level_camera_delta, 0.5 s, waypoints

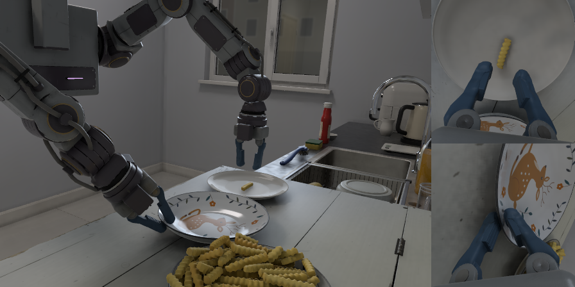R -77 265 555, 60 74 30, 66 -67 33, 3. L 92 225 816, 0 100 0, 86 0 -51, 26. Camera 297, 1 22 98, 100 -5 0

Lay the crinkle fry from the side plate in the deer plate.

R500500499500501500497 L501553501
